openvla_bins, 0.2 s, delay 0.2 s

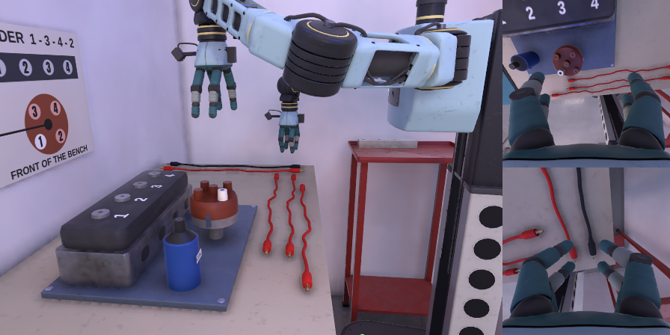R 139 -74 1259, 2 96 28, 35 -27 90, 35, tips 19 -25 131, 19 26 131, -19 26 131, -19 -26 131. L -76 -129 744, 3 96 28, 27 -27 92, 112, tips 19 66 131, 19 -66 131, -19 -66 131, -19 66 131. Base. Camera 366, -2 -96 -28

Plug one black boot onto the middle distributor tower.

129 129 128 129 124 127 80 128 128 128 128 128 128 128 128 128 128 128 128 128 128 128 128 128 128 255 128 128 128 128 128 128 128 128 128 128 128 128 128 128 128
